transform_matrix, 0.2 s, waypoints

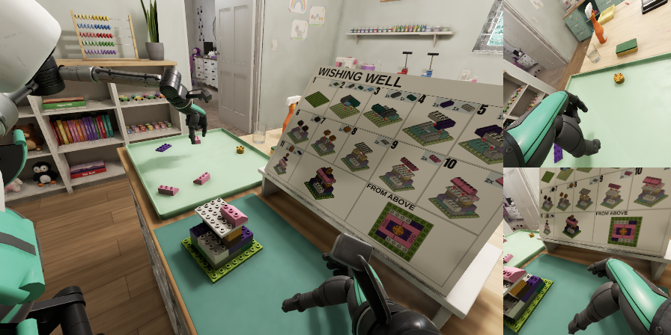R 462 -292 62, 0 70 -72, 100 0 -1, 96, tips 15 -12 123, 21 106 124, 4 106 125, -13 107 122, -28 104 102. L 631 294 92, -1 0 -100, -88 -47 1, 39, tips 15 -10 124, 15 -84 125, 6 -44 74, -10 -40 66, -22 -39 60. Camera 222 -382 393, 63 62 -48, 72 -70 4
right matrix: 0.003 1.000 -0.005 0.462 0.716 0.001 0.698 -0.292 0.698 -0.006 -0.716 0.062; gripper: 0.096; thumb: 0.015 -0.012 0.123; index: 0.021 0.106 0.124; middle: 0.004 0.106 0.125; ring: -0.013 0.107 0.122; little: -0.028 0.104 0.102
left matrix: 0.469 -0.883 -0.008 0.631 -0.883 -0.469 0.001 0.294 -0.005 0.006 -1.000 0.092; gripper: 0.039; thumb: 0.015 -0.010 0.124; index: 0.015 -0.084 0.125; middle: 0.006 -0.044 0.074; ring: -0.010 -0.040 0.066; little: -0.022 -0.039 0.060

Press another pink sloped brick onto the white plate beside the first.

right matrix: 0.002 1.000 -0.003 0.463 0.716 0.001 0.698 -0.292 0.698 -0.004 -0.716 0.063
left matrix: 0.609 -0.793 -0.008 0.648 -0.793 -0.609 0.000 0.328 -0.005 0.006 -1.000 0.086; little: -0.021 -0.039 0.060
